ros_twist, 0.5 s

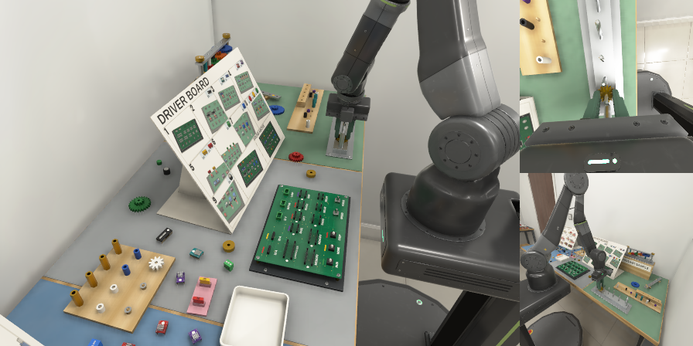R 286 -290 846, 0 -16 -99, -100 0 0, 22. Camera 305 602 1372, 20 -76 -62, -97 -26 1

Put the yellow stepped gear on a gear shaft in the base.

twist: {linear: {x: 0.000, y: 0.000, z: -0.005}, angular: {x: 0.00, y: 0.00, z: 0.00}}
gripper: {position: 0.037}
